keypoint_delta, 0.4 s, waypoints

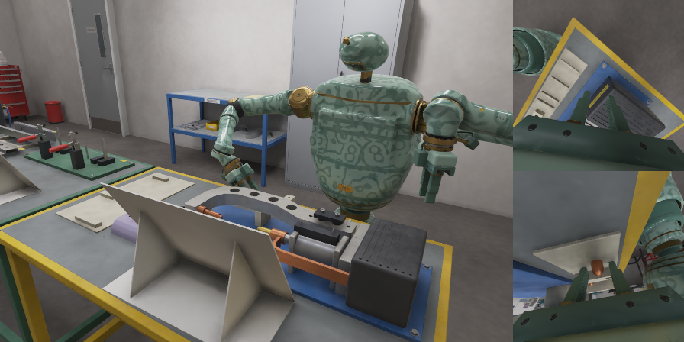R 3 533 1129, 61 71 -36, 51 0 86, 38. L 430 341 740, 0 100 0, -10 0 -99, 30. Base. Camera 545, 1 36 93, 100 -2 0

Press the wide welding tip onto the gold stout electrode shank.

R500500500518500534479500469 L500499499499500501499500501 B500500500
